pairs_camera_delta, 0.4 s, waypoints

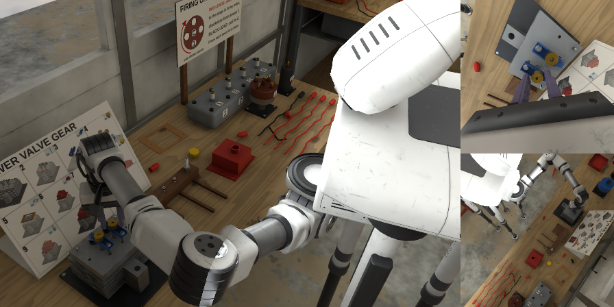R -282 164 1007, -5 76 65, -97 11 -21, 30. Base. Camera 957, 5 -76 -64

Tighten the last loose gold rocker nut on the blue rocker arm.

rotation rx=+0.0 ry=+0.2 rz=+0.2 grip=-18 | base forward=+0 left=+0 turn_left=+0.0
